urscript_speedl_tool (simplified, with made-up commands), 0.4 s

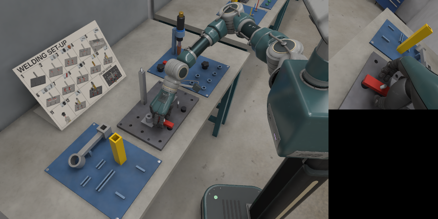R 4 820 646, -2 100 -1, -54 -2 -84, 38, tips 15 20 124, 24 73 126, 7 73 126, -10 40 63, -22 40 57. Base. Camera 860, 0 76 65, 100 -1 0

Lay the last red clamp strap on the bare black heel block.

speedl(in_tool([-0.012, -0.015, -0.083, 0.00, 0.00, 0.38]), a=5)
rq_move(153)
set_thumb([0.000, 0.000, 0.000])
set_index([0.000, 0.000, 0.000])
set_middle([0.000, 0.000, 0.000])
set_ring([0.000, 0.001, 0.005])
set_little([0.000, 0.000, 0.000])
set_base([0.000, 0.000, 0.000])
